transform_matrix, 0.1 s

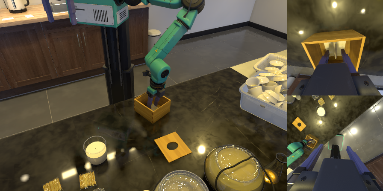R 387 54 467, 0 0 -100, 0 -100 0, 80. L 240 338 33, -8 -15 -99, 88 -47 0, 40. Camera 951 527 673, -75 -25 -62, -31 95 0
right matrix: 1.000 0.001 -0.002 0.387 0.001 -1.000 -0.001 0.054 -0.002 0.001 -1.000 0.467; gripper: 0.080
left matrix: 0.462 0.883 -0.082 0.240 0.871 -0.469 -0.146 0.338 -0.167 -0.004 -0.986 0.033; gripper: 0.040

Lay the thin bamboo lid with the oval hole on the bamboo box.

right matrix: 1.000 0.001 -0.001 0.387 0.001 -1.000 0.000 0.054 -0.001 0.000 -1.000 0.467
left matrix: 0.462 0.883 -0.082 0.241 0.871 -0.469 -0.146 0.339 -0.167 -0.004 -0.986 0.052
